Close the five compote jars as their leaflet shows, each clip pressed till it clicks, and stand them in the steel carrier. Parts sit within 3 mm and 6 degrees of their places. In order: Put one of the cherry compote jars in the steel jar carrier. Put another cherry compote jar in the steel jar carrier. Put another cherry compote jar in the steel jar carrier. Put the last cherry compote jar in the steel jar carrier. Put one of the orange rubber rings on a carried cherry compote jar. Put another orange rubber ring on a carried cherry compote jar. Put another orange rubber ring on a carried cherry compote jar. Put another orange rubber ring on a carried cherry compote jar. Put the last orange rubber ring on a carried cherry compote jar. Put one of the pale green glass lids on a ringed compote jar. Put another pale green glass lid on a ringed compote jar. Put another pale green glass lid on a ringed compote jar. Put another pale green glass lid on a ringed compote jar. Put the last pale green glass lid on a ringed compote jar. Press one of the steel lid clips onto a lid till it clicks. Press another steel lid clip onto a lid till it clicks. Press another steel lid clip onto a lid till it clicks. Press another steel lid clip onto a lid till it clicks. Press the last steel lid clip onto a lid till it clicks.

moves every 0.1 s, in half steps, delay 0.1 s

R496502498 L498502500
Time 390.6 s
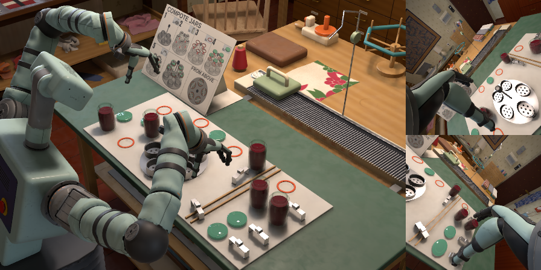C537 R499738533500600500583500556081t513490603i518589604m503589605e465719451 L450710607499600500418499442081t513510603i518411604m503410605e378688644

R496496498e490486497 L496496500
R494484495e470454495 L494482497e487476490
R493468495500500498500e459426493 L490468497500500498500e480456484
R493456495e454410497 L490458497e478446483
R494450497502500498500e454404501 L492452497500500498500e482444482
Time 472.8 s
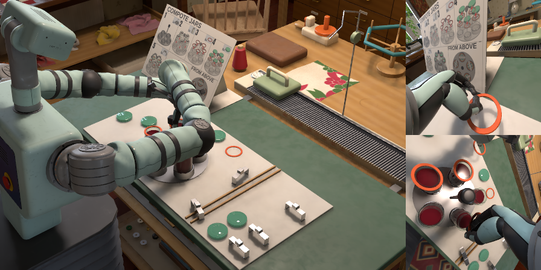C537 R476758595474578443566557548000t513533604i517545605m504547606e491717536 L490786673541591503508500400000t515470591i517457592m506463556e402735633

hold
R498516496498498504500
R499530494495496507500
R501530494495498509500
R500524498497500508500
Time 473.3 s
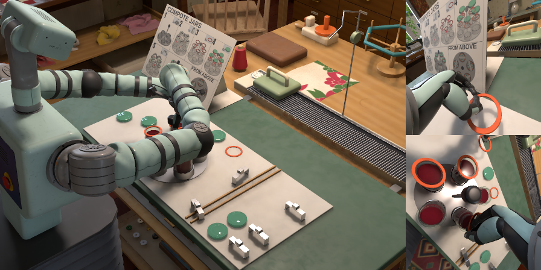C537 R476762594472575440563561548000t513533604i517545605m504547606e490719536 L490786673541591503508500400000t515470591i517457592m506463556e402735633

R498520500500500504500
R498514498
R494510497
R492506497
R492504497
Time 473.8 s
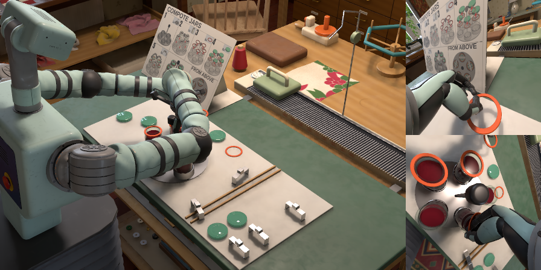C537 R475766594470574440561563548000t513533604i517545605m504547606e489722536 L490786673541591503508500400000t515470591i517457592m506463556e402735633

R493502495500500498500
hold
R498500498500500498500
hold
hold
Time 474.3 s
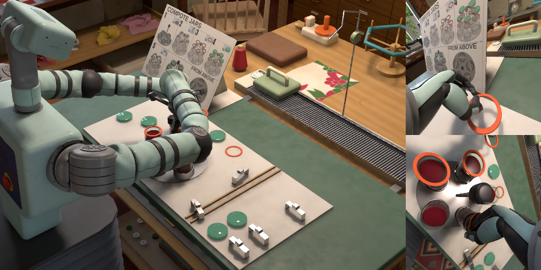C537 R474766594471575440562562548000t513533604i517545605m504547605e489722536 L490786673541591503508500400000t515470591i517457592m506463556e402735633

R496500498t500505499i500498499m500497499
R494500495t500499500i500499500m500499500
R497498494i500501500m500501500
R496498496t500499500i500502500m500502500
Rt500499500i500502500m500503500
R498498498t500497500i500503500m500503500
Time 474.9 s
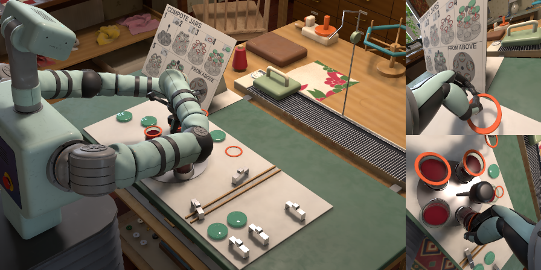C537 R474766593471575440562562548003t513531605i517546605m504548606e490722536 L490786673541591503508500400000t515470591i517457592m506463556e402735633

R498492498t500493500i500509500m500508500
R500484500i500510499m500508499
R502476500i500509499
R502472500t499497500i500503500m500501500e504484502
R500478498i500499500
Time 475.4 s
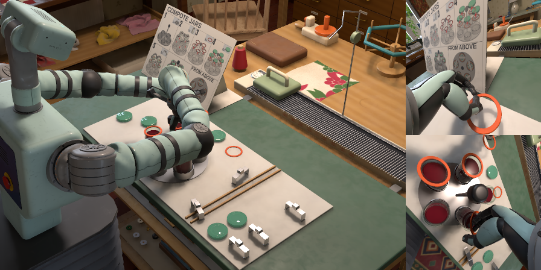C537 R474762593471575440562562548019t513525605i517556605m504557605e490719536 L490786673541591503508500400000t515470591i517457592m506463556e402735633

R500484498
Ri500498500
hold
hold
hold
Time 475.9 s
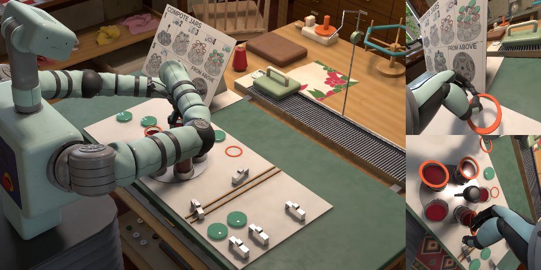C537 R474758593471575440562562548020t512523605i517555605m504556605e491717536 L490786673541591503508500400000t515470591i517457592m506463556e402735633

hold
hold
R500502498t500503500i500498500m500497500
R502506500t500505500i500496500m500495500
R502508500t500505500m500495500
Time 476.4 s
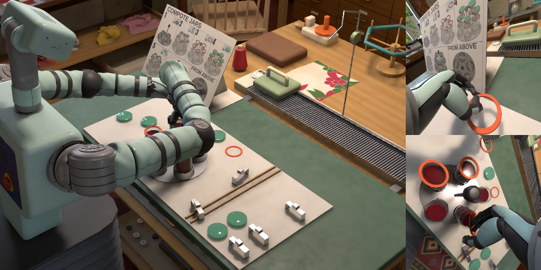C537 R474759593471575440562562548017t512524605i517554605m504554605e491717536 L490786673541591503508500400000t515470591i517457592m506463556e402735633

R502506500t500505500i500496500m500495500
Rt500505500i500496500m500495500
Rt500505500i500496500m500495500
Rt500505500i500496500m500494500
R500500498t500505500i500496500m500494500
